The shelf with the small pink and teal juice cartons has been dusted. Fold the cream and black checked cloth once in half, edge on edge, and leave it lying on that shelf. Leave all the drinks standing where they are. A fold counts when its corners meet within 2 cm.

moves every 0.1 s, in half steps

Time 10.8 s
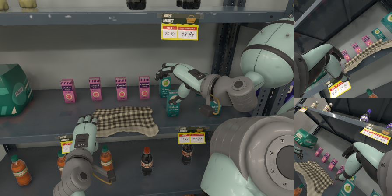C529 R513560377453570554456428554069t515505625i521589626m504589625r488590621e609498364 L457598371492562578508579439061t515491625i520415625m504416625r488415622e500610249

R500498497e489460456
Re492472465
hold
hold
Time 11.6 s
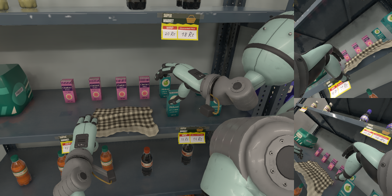C529 R513560377453570554456428554069t515505625i521589626m504589625r488590621e606491355 L457598371492562578508579439061t515491625i520415625m504416625r488415622e500610249

R500502497
R501506498e504516511 L500498497e481504508
R500512497e505522509 Le477508507
R500516497e505526509 Le474512507
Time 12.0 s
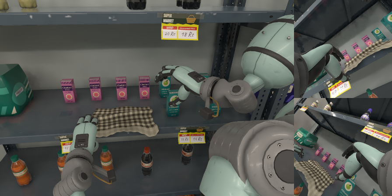C529 R513562377453570554456428554069t515505625i521589626m504589625r488590621e606493355 L457598371492562578508579439061t515491625i520415625m504416625r488415622e499611249

R500520497e504530511 Le474512510
R501524498e504534511 L498498496e473516509
R500530497e504538511 L498498496e471520510
R500532497e504542511 Le470522512
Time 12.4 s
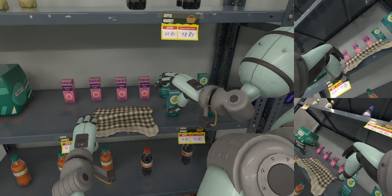C529 R513569377453570554456428554069t515505625i521589626m504589625r488590621e606498355 L457598371492562578508579439061t515491625i520415625m504416625r488415622e496614248

R501536496e506546512 Le467524512
R502538497e506548512 L498498496e468528515
R500540497e504550511 Le468530518
R498540499e504550511 L500496497e468530518
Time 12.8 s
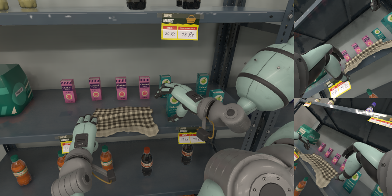C529 R513577377453570554456428554069t515505625i521589626m504589625r488590621e606507355 L457598371492562578508579439061t515491625i520415625m504416625r488415622e491620249

R500544497e501552511 Le467530520
R500544497e501552511 Le467530520
R500544497e501552511 Le468530521
R501544498e503550512 Le468528521
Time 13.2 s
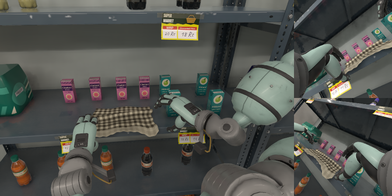C529 R513587377453570554456428554069t515505625i521589626m504589625r488590621e606516355 L457598371492562578508579439061t515491625i520415625m504416625r488415622e487626250

R501542498e503550512 Le468526521
R501540496e503548510 Le467526522
R500538497e504548508 Le467526522
R500534497e505546509 Le467524522
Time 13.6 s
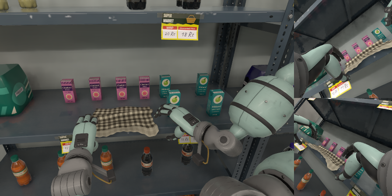C529 R513596377453570554456428554069t515505625i521589626m504589625r488590621e606525355 L457598371492562578508578438061t515491625i520415625m504416625r488415622e482632252

R501532498e508544509 Le467522522
R501528498e508540509 Le468518521
R500524497e505534509 L498498496e474512517
R500518497e503528510 Le478508515
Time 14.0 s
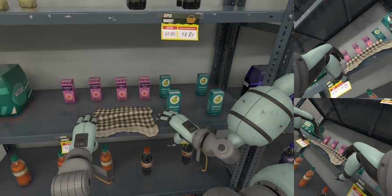C529 R513601377453570554456428554069t515505625i521589626m504589625r488590621e606532355 L457598371492562578508578438061t515491625i520415625m504416625r488415622e478637255

R500514497e503524510
R500512497
R500506497
hold
